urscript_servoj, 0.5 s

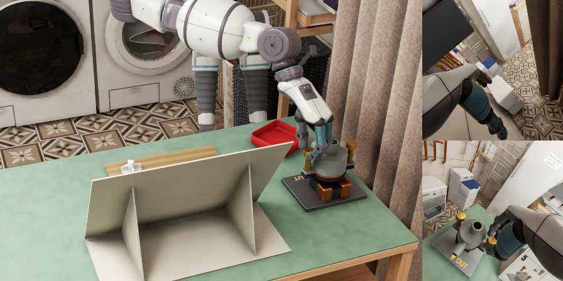R joints 96 22 -84 75 59 -56 34, 880 44 144, 0 0 -100, 90 43 0, 21, tips 23 37 153, 34 77 154, 9 78 154. L joints 34 46 37 87 49 -95 -27, 572 775 200, 0 0 -100, -100 0 0, 119, tips 21 13 152, 30 -130 154, 6 -130 154. Torso joints 515. Camera 2231 -368 1035, -84 11 -53, 12 99 2
servoj([1.6728, 0.3811, -1.4662, 1.3156, 1.0357, -0.9847, 0.5936]) # right
rq_move(210) # right
set_thumb([0.023, 0.037, 0.153]) # right
set_index([0.034, 0.077, 0.154]) # right
set_middle([0.009, 0.078, 0.154]) # right
servoj([0.5996, 0.8041, 0.6418, 1.5151, 0.8528, -1.6575, -0.4739]) # left
rq_move(0) # left
set_thumb([0.021, 0.013, 0.152]) # left
set_index([0.030, -0.130, 0.154]) # left
set_middle([0.006, -0.130, 0.154]) # left
set_torso([0.515])

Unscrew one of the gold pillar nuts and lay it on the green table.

servoj([1.6713, 0.2170, -1.4672, 1.2530, 0.7109, -1.5162, 1.5202]) # right
rq_move(204) # right
set_thumb([0.023, 0.036, 0.153]) # right
set_index([0.034, 0.079, 0.154]) # right
set_middle([0.009, 0.081, 0.154]) # right
servoj([0.6012, 0.8048, 0.6417, 1.5149, 0.8534, -1.6577, -0.4736]) # left
